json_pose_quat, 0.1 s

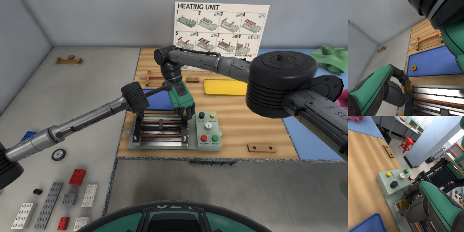R 459 -40 866, -1 1 -100, -87 -50 0, 18, tips 16 30 124, 24 63 125, 6 63 124, -10 43 56, -22 42 51. L 462 135 867, 0 0 -100, -87 -50 0, 19, tips 16 -29 125, 24 -62 125, 7 -63 126, -10 -43 56, -22 -42 51. Base. Head 0 52. Camera 99 0 1363, 57 0 -82, 0 -100 0
{"right": {"position": [0.459, -0.040, 0.866], "rotation": [0.003, -0.865, 0.502, 0.005], "gripper": 0.018, "thumb": [0.016, 0.030, 0.124], "index": [0.024, 0.063, 0.125], "middle": [0.006, 0.063, 0.124], "ring": [-0.010, 0.043, 0.056], "little": [-0.022, 0.042, 0.051]}, "left": {"position": [0.462, 0.135, 0.867], "rotation": [0.000, 0.866, -0.499, 0.001], "gripper": 0.019, "thumb": [0.016, -0.029, 0.125], "index": [0.024, -0.062, 0.125], "middle": [0.007, -0.063, 0.126], "ring": [-0.010, -0.043, 0.056], "little": [-0.022, -0.042, 0.051]}, "base": [0.000, 0.000, 0.000], "head": [-0.001, 0.909]}

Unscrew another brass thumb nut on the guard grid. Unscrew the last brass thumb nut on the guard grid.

{"right": {"position": [0.458, -0.041, 0.865], "rotation": [0.001, -0.858, 0.513, -0.001], "gripper": 0.019, "index": [0.024, 0.064, 0.125], "ring": [-0.010, 0.044, 0.056]}, "left": {"position": [0.461, 0.136, 0.865], "rotation": [0.000, 0.860, -0.511, 0.001], "gripper": 0.020, "thumb": [0.016, -0.028, 0.125], "index": [0.023, -0.063, 0.125], "middle": [0.007, -0.064, 0.126], "ring": [-0.010, -0.044, 0.056], "little": [-0.021, -0.042, 0.051]}}
